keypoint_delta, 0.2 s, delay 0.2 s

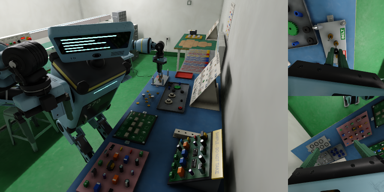R -280 337 406, 0 100 0, 58 0 81, 110. L 117 581 1403, 0 100 0, -76 0 65, 14. Base. Camera 682, -1 51 86, 100 2 0

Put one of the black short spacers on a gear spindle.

R500500500 L500504500510500491490501508 B500500500
